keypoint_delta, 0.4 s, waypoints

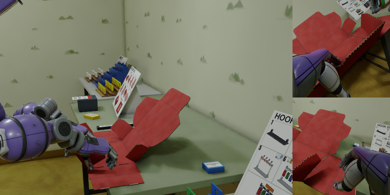R -162 445 1060, 3 91 41, 93 -17 31, 40, tips 15 19 125, 21 74 125, 4 74 125, -13 75 122. L -271 497 1304, 13 99 0, -99 13 0, 96, tips 15 13 123, 21 -105 124, 4 -107 125, -13 -107 121. Base. Camera 1305, -1 21 98, 100 3 0

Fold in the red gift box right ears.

R482508486518503499507498498t500504500i500499500m500500500r500498500 L504509501494495498482507499t500499501i500500500m500507502r500500500
